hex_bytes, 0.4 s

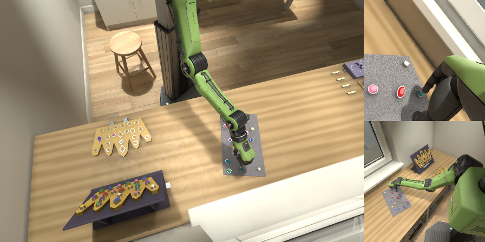R 270 829 190, -9 98 -17, 58 -8 -81, 23, tips 15 20 124, 15 73 126, 6 44 74, -10 40 66. Base. Camera 882, 0 91 42, 100 0 0

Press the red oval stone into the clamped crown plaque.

94A8797F48CA84079FC2F800800800800800800800800800800800800800800800
